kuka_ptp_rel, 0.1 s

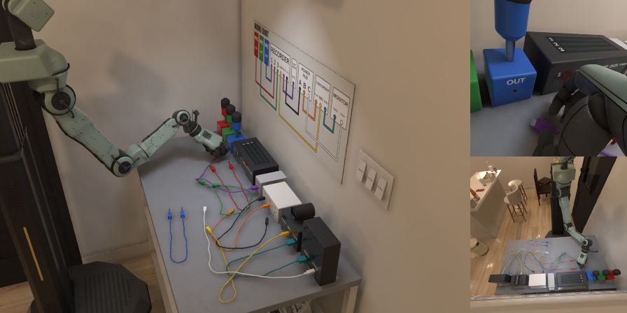R joints -22 23 92 -28 -81 69, 719 173 818, 26 23 -94, 71 -70 2, 14, tips 22 33 129, 23 80 131, 8 52 90, -14 48 80. Torso joints 566. Base. Camera 241 -1566 1894, 26 81 -52, 95 -32 -1

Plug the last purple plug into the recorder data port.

GRIP(14.3)
